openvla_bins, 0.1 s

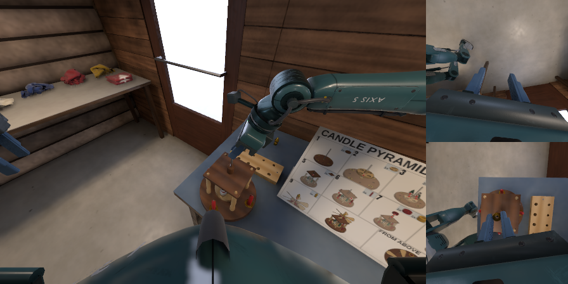R 62 28 411, -36 57 74, 38 -63 68, 17. L -469 44 337, 1 73 69, -45 -61 65, 51. Base. Head 0 43. Camera 548, 0 -73 -69

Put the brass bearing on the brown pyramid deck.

128 132 132 128 128 128 26 128 128 128 128 128 128 117 128 128 128 128 128
